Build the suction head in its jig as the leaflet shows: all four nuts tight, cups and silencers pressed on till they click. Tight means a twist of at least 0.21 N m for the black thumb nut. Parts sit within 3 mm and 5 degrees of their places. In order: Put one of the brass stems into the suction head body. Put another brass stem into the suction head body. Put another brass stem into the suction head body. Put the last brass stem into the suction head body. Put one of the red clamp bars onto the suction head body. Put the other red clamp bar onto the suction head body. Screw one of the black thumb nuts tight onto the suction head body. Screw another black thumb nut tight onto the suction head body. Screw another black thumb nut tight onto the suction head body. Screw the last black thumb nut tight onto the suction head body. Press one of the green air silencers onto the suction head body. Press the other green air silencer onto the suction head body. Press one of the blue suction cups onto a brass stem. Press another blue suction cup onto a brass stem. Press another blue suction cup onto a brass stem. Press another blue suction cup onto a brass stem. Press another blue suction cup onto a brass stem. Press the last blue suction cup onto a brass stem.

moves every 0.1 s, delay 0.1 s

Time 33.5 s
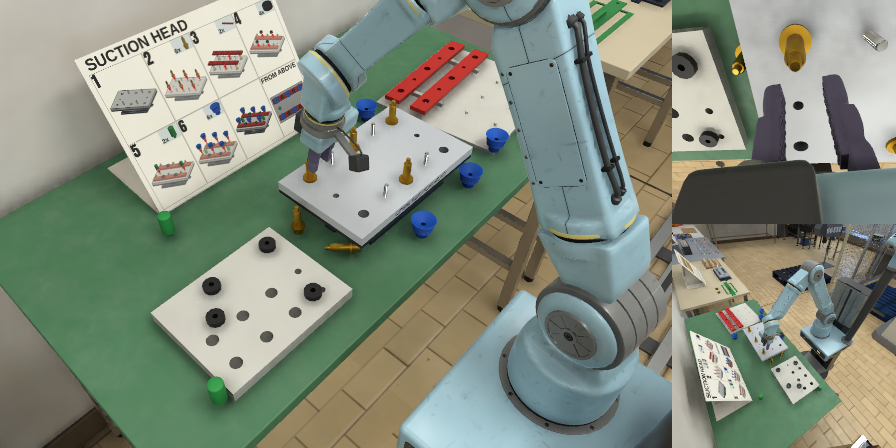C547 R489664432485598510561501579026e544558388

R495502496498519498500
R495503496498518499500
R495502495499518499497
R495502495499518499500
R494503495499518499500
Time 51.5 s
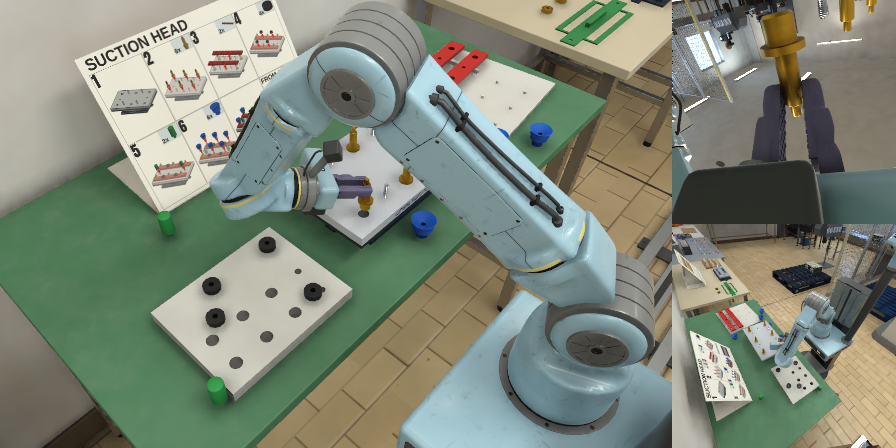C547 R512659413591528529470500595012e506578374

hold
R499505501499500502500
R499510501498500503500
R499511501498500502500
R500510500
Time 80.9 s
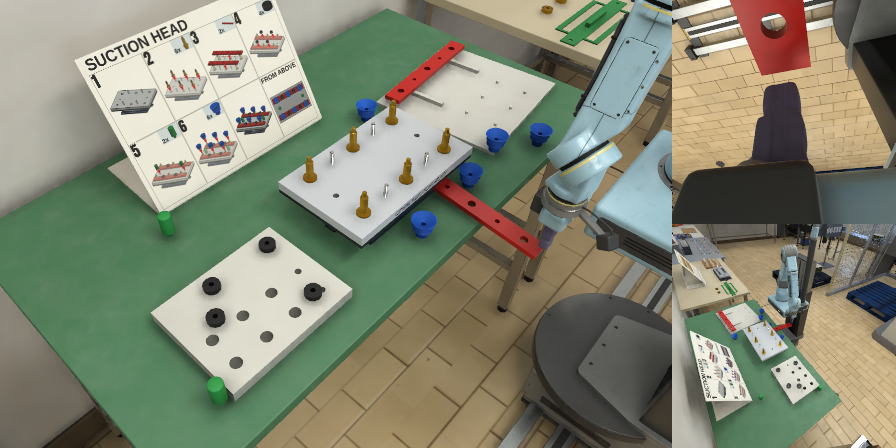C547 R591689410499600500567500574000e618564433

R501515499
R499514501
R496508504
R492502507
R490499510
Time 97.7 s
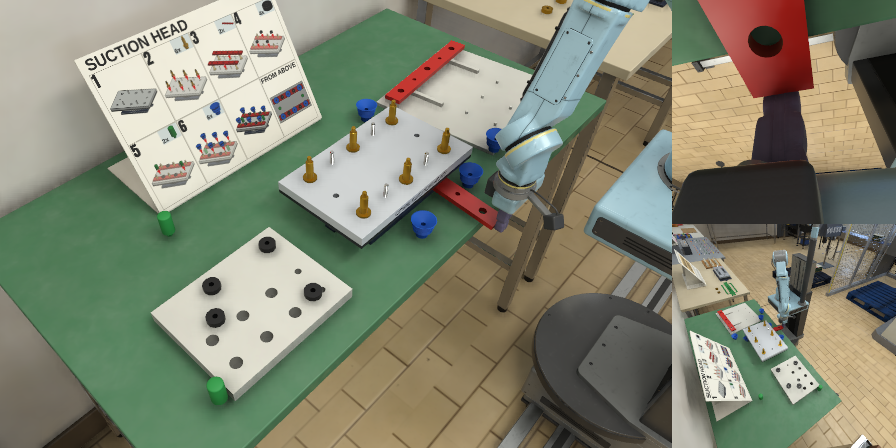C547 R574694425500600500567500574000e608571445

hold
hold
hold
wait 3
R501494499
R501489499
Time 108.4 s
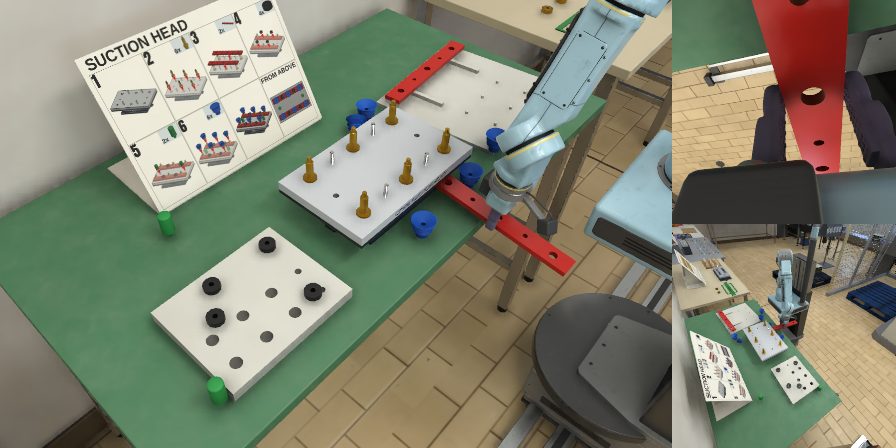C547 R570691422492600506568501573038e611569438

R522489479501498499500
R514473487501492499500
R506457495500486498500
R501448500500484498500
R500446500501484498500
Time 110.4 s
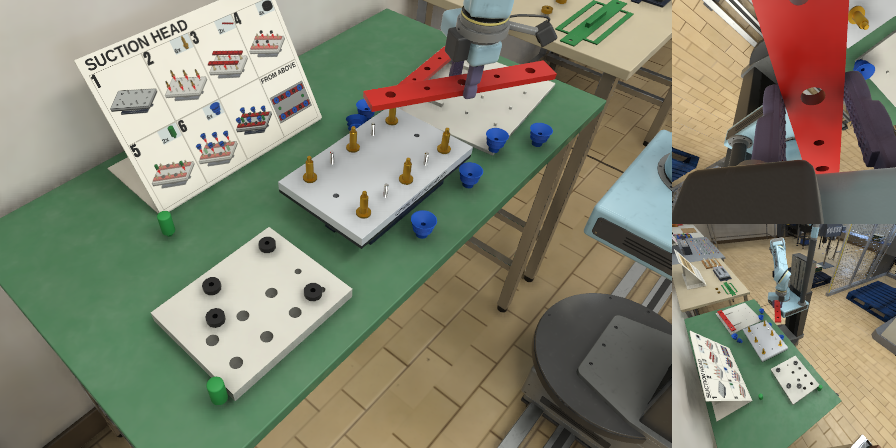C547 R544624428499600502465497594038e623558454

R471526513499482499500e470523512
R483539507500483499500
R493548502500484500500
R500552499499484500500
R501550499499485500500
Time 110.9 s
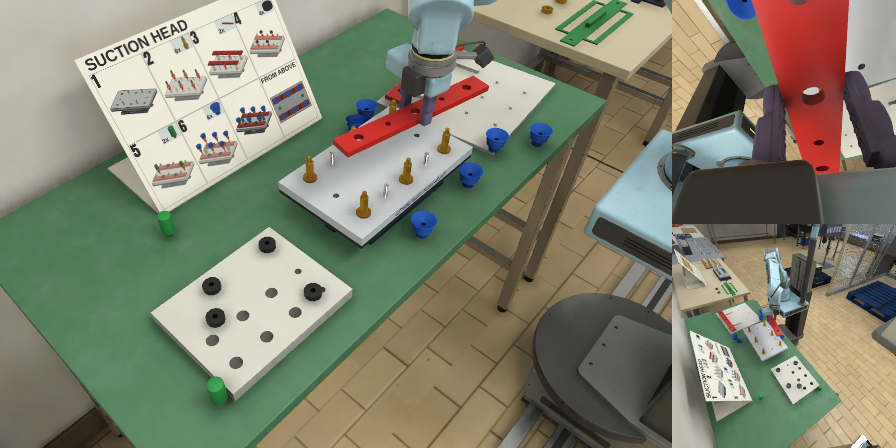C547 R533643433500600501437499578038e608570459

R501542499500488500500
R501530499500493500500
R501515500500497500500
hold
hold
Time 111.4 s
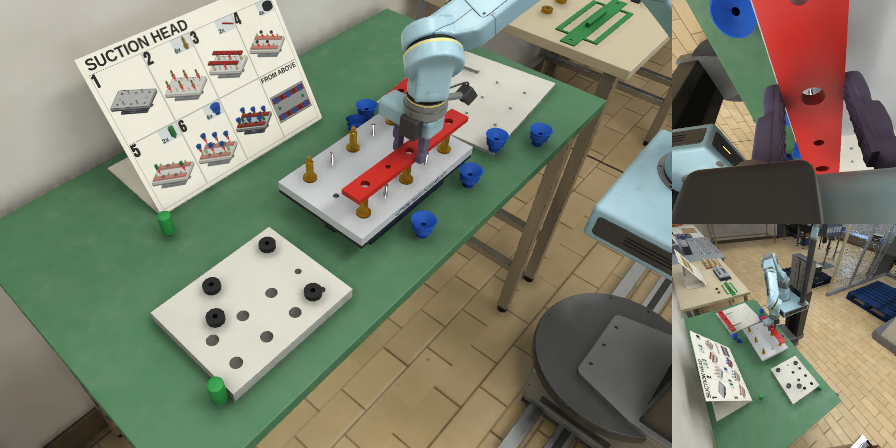C547 R533660433500600500426501567038e602576462

hold
R500503501
R500507501501499500500
R500509501
R500509500
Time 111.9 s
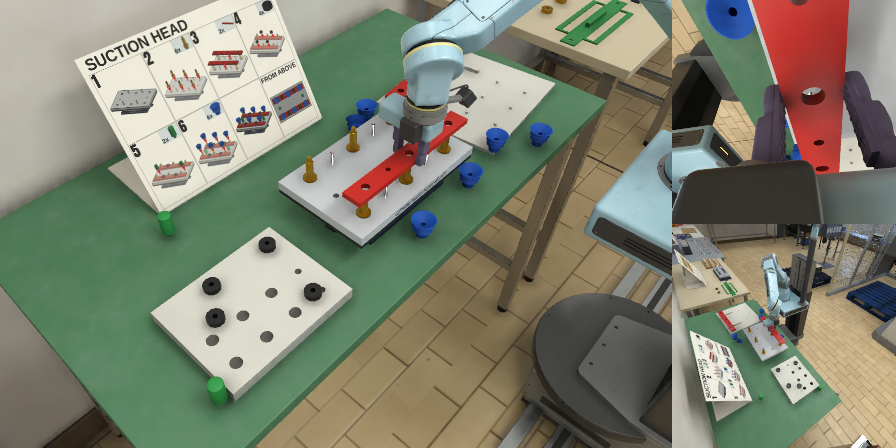C547 R533662433501600500425500567038e602576461

R500512500
R500515500
R500516500
R500515500
R500513500
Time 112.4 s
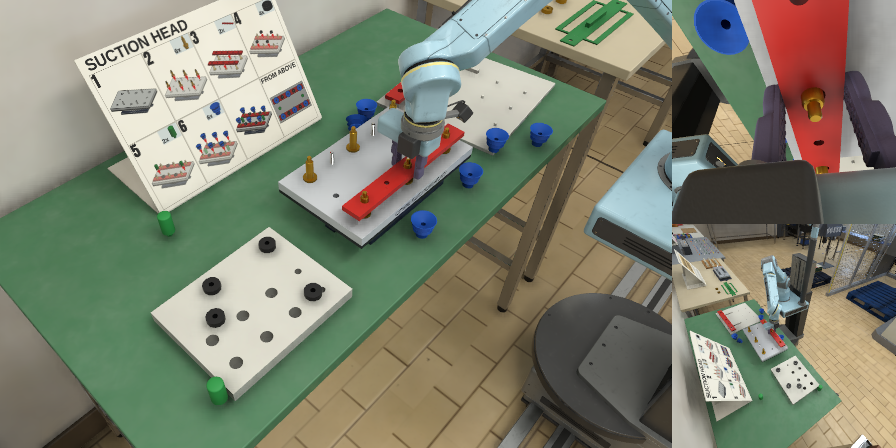C547 R533670433501600501425500566038e599579462

R500510500
R500505500
hold
hold
R500501500500500500514
R500501500500500500509
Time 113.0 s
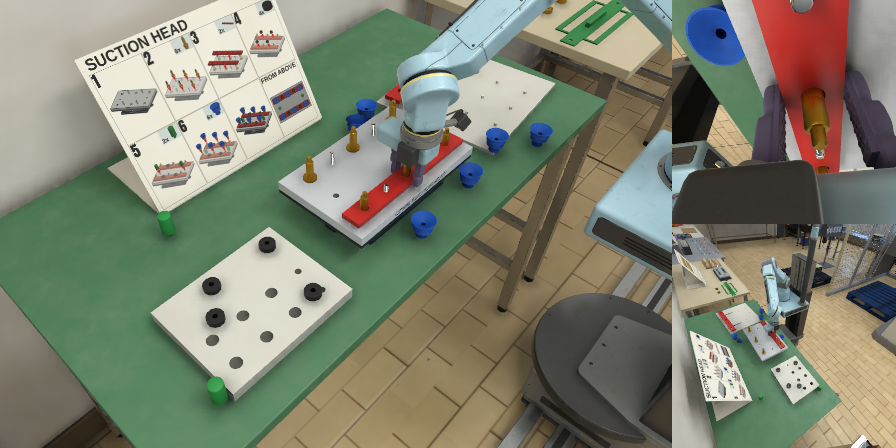C547 R533674433500600501425500566038e598581461

hold
hold
R501496499
R502488498
R502478498500500500503
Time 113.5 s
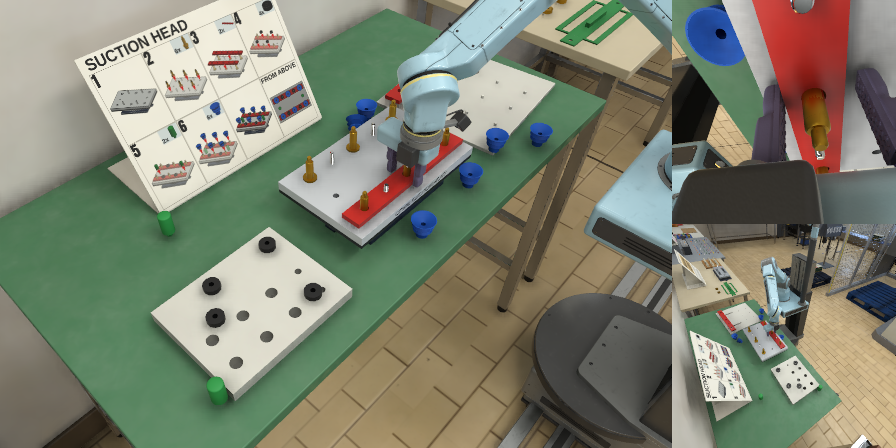C547 R533674433501600501425500566047e598581461

R501468499
R502468510
R506476527
R509487543
R511495550500499500500
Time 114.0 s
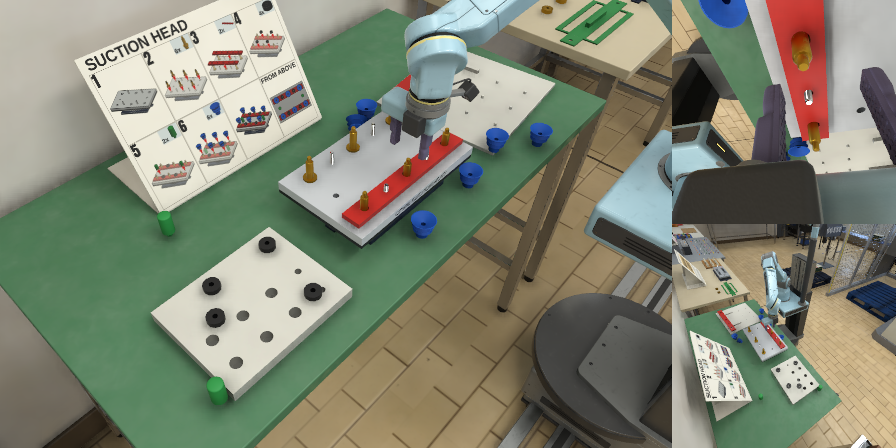C547 R535660437500600501425500566050e604574464

R512499552500498500500
R511500553e514495530
R511500553500499499500
R511500554
R512500553500499500500
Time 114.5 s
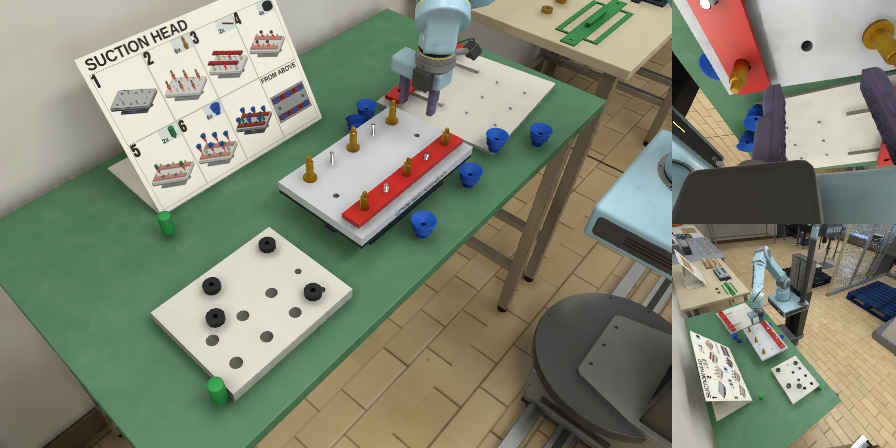C547 R540658463500600501424500565050e612570479

R512500554
R511500553500499500500
R511500553500499500500
R512500554500499500500
R511500554500499500500
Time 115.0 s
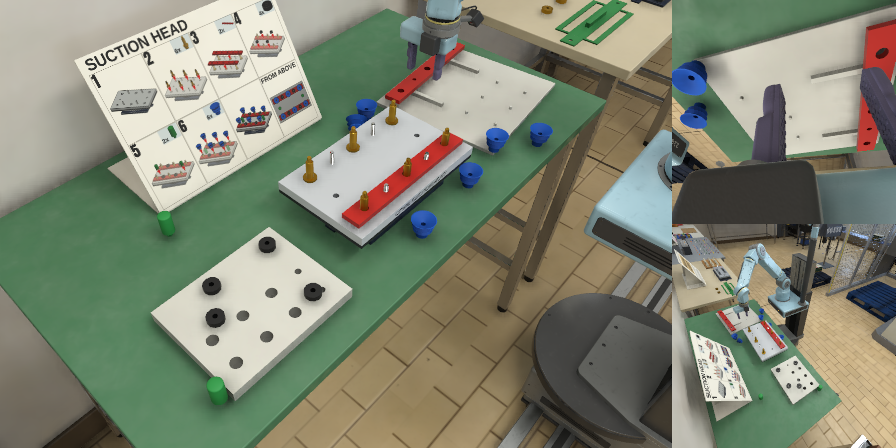C547 R547658495501600500423500563050e620570492

R511500553500499500500
R511501553500499500500
R512501553500499500500
R512501554500499500500
R510511548
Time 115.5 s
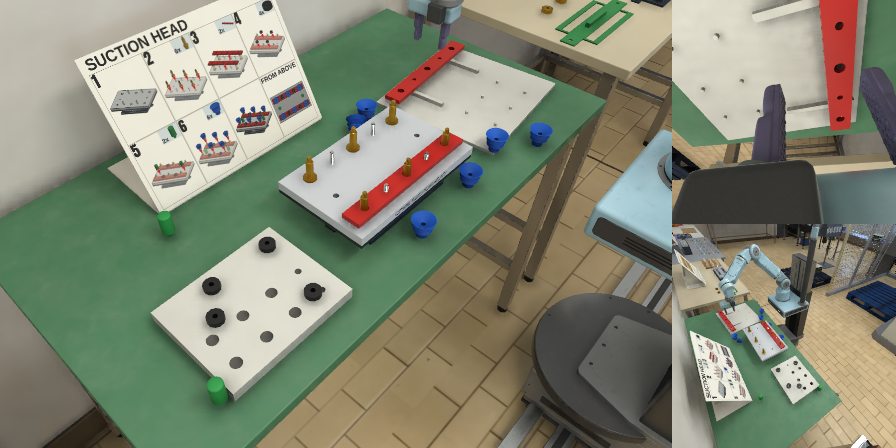C547 R553658525501600500421500562050e625573504

R508526538500499500500
R505540526
R502548512500499500500
R500546502
R500535500
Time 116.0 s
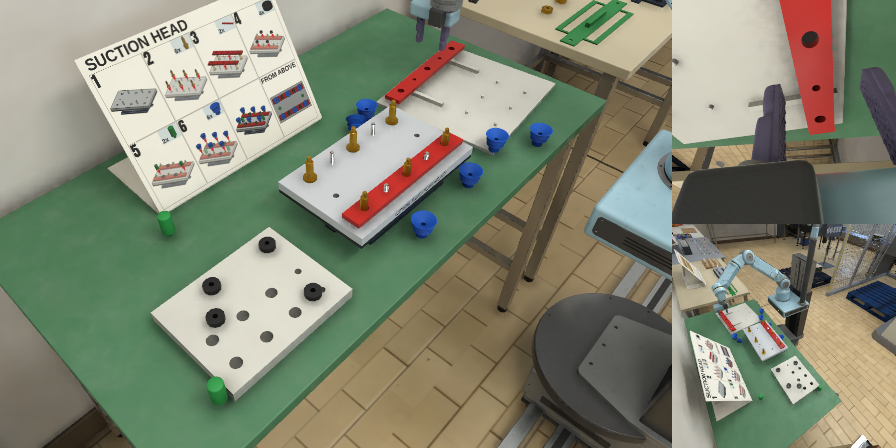C547 R556674542501600499420501560050e623584516

R500521500
R500509500
hold
hold
hold
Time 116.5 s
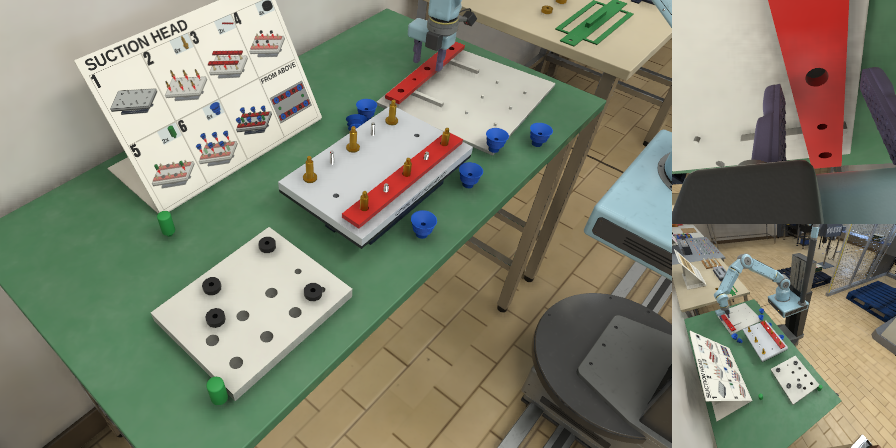C547 R556685542501600500420501560050e621589518

hold
R498504499500499501500
R497508499501498501497
R497510500
R498508501
R499505501
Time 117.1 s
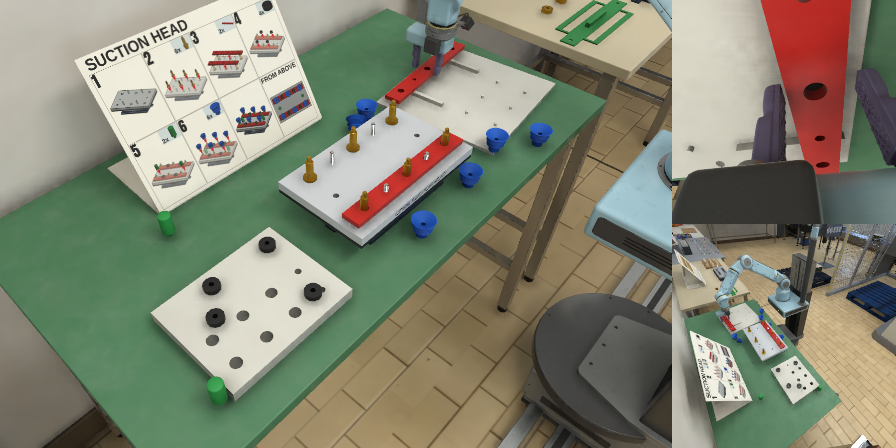C547 R555687542500600501419499559047e620590518

hold
hold
R500500500500500500460
R500500500500500500460
R500500500500500500460
R500500500500500500462
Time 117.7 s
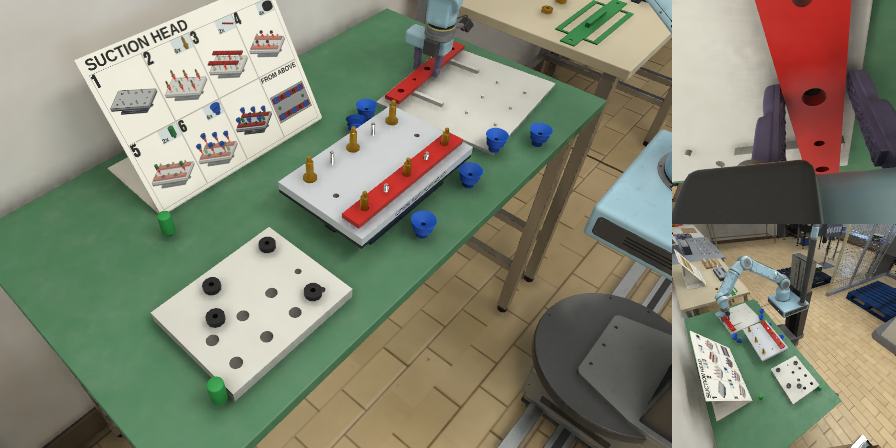C547 R555689542500600501419499559038e619591519

hold
hold
R500498500
R500489500
R500476500
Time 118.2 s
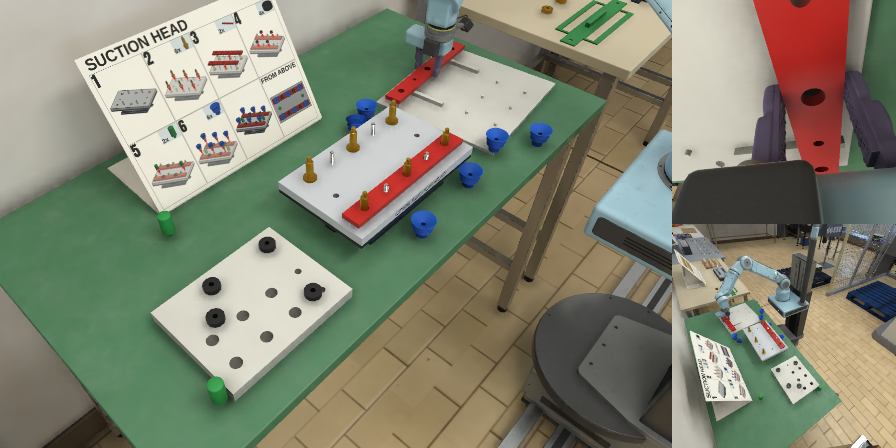C547 R555689542500600500419500559038e619591519

R500462500e511483495
R500453499500501500500
R498450495500502500500
R495452488500502500500
R487465475
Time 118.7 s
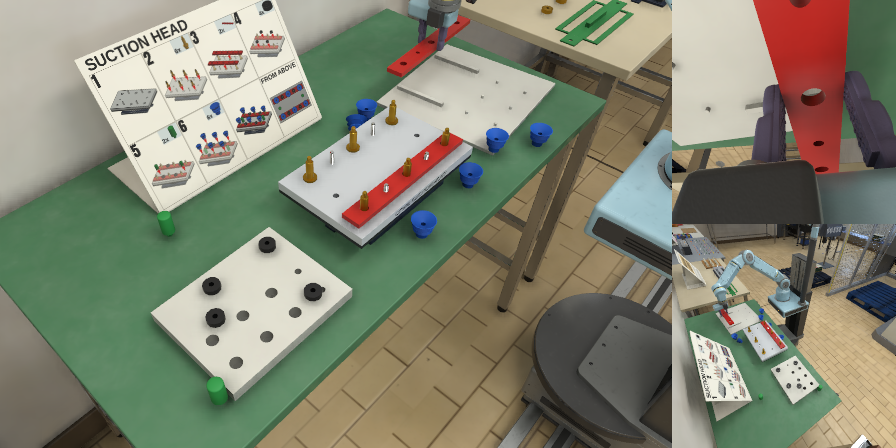C547 R555671542500600500420500560038e624582514

R480480462500501500500
R475492455500502500500
R476497454
R476499454500501500500
R475499453500501500500
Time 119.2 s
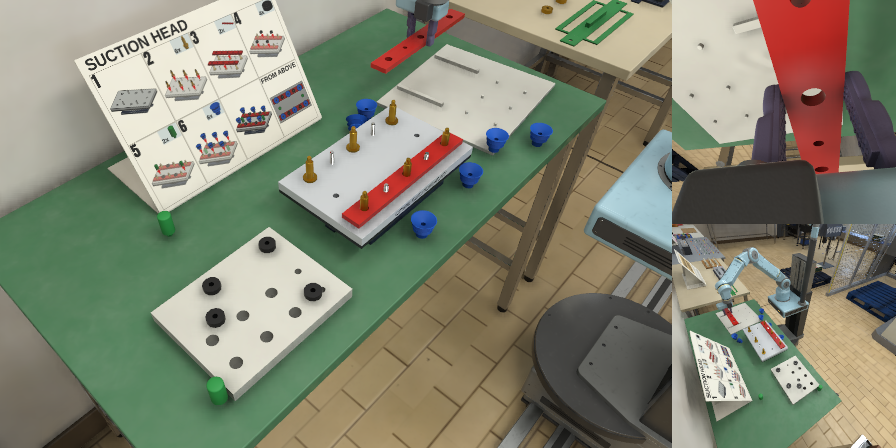C547 R546658524500600500422500562038e619577503

R475499453500501500500
R475499454500501500500
R476500454499501500500
R476500453499502500500
R476499454
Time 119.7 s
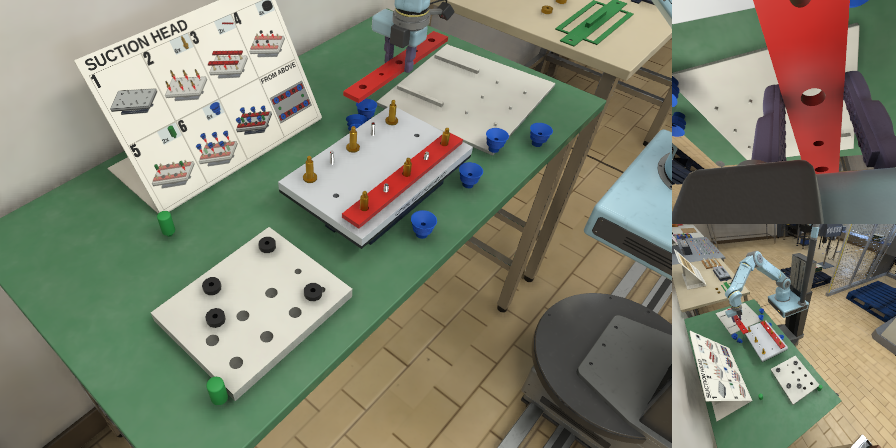C547 R531658496501600500423500564038e608579491

R475499453500501501500
R475499453500501501500
R476499454500501500500
R475499453500501500500
R476500455
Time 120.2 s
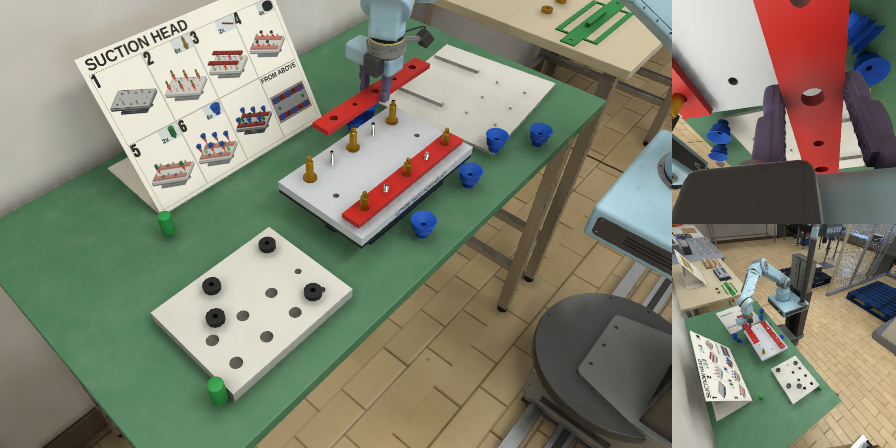C547 R518658471500600500425500566038e597586477

R482503465500501500500
R488506477
R494505489
hold
hold
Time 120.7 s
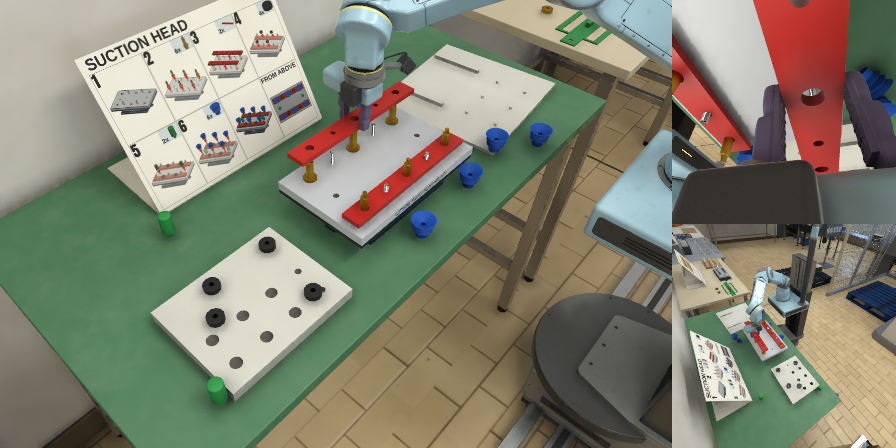C547 R510660454501600500426501567038e589594466

hold
R499503500501500500500
R499507500502499500500
R499509500
R500509500
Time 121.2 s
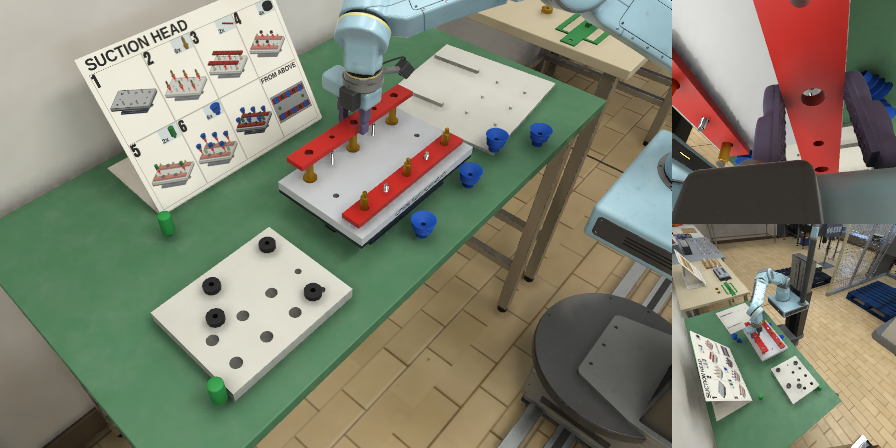C547 R509663454501600501425500566038e589595465

R500511501
R500514500e498506506
R500516500
R500516501
R500513500
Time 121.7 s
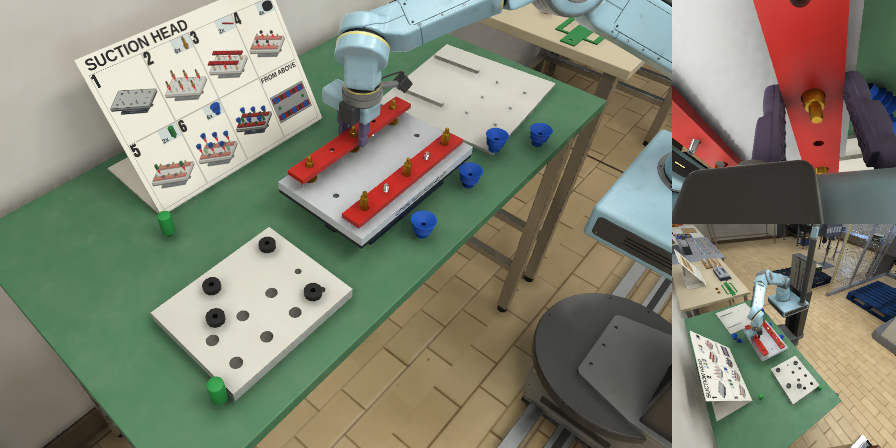C547 R509670454501600501425500566038e587598467

R500510500
R500506500
hold
hold
R500501500500500500514
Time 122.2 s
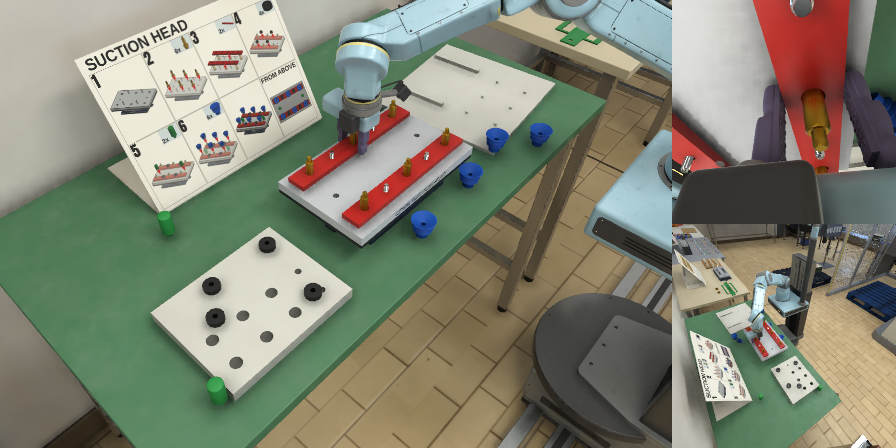C547 R509674454500600501425499566038e587600468

R500501500500500500509
hold
hold
R501496500
R502488499
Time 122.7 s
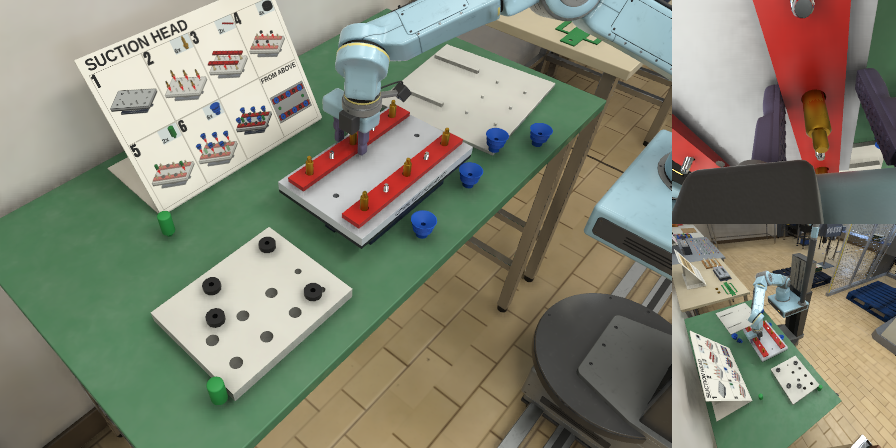C547 R509674454500600501425500566047e587600468

R502478499500500500503
R501468499
R500466499
R500471499
R500481500
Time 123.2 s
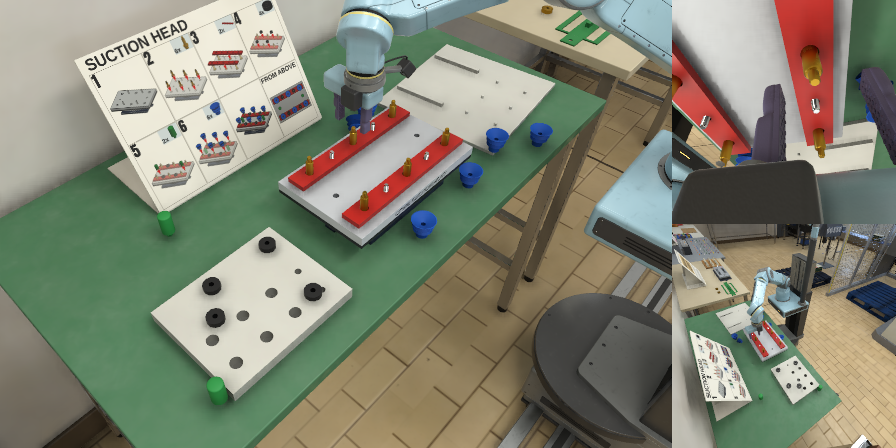C547 R510660454500600501425499566050e589595466

hold
hold
hold
hold
B500501500
B500504500
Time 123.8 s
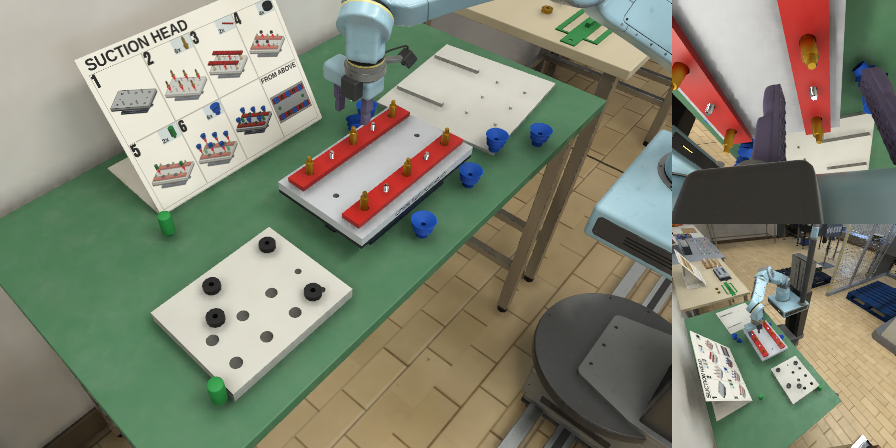C547 R510657454500600501425499566050e590593465

B500511500
B500520500
R499500499 B500528500
B500535501
B500541501
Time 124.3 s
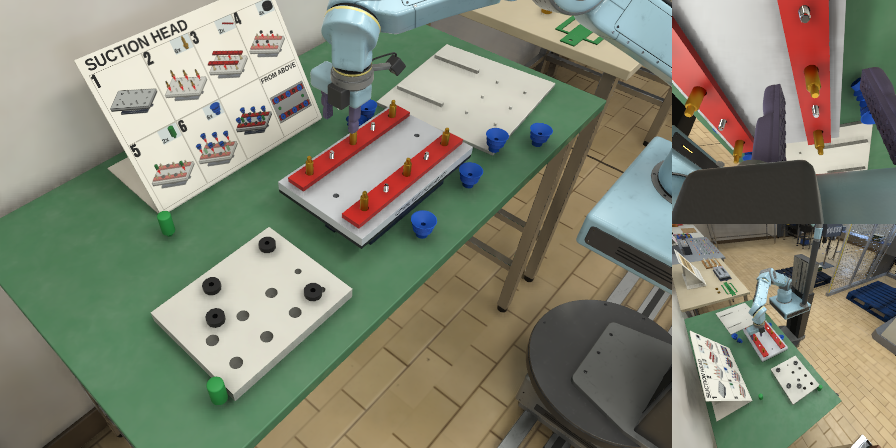C547 R505657448500600501425499566050e585593459

B500548500
B501553500
B501558500
B500561501
B500566501
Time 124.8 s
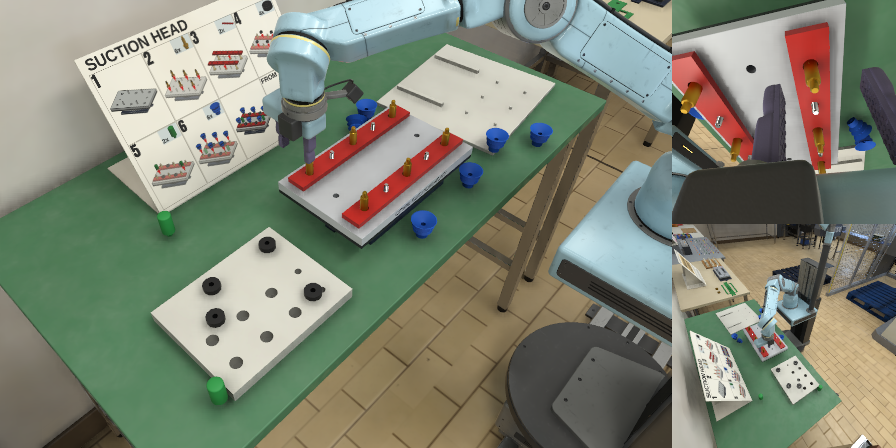C547 R484657426500600501425500566050e566593440

B500567501
B501568500
B501568500
B500568500
B501565501
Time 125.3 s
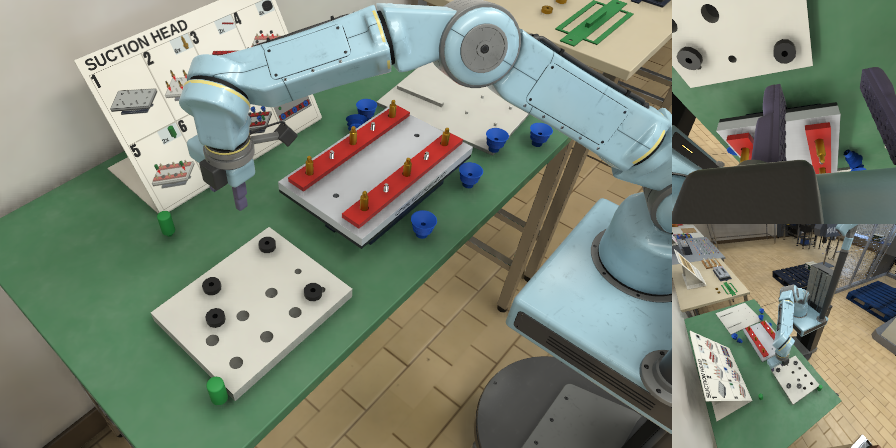C547 R461657401500600501425500566050e541593412

B501562501
B500560501
B501555501
B501550500
B500543500
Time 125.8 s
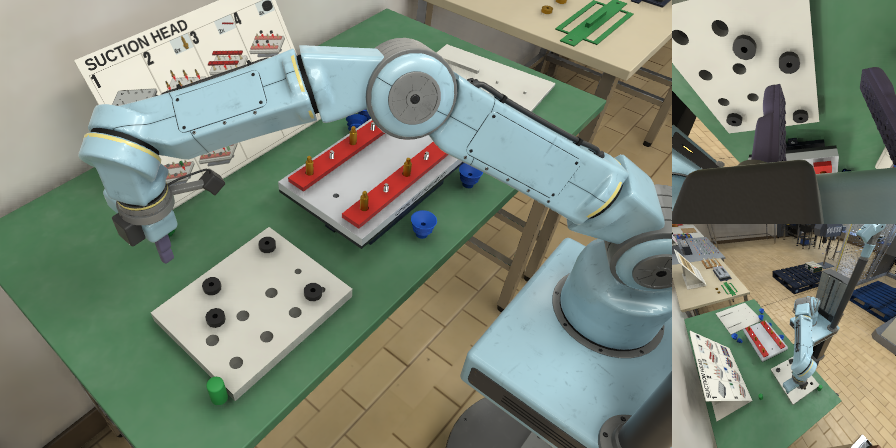C547 R437657373500600501425499566050e518593387

B500537500
B501530500
B501523500
B500515500
hold
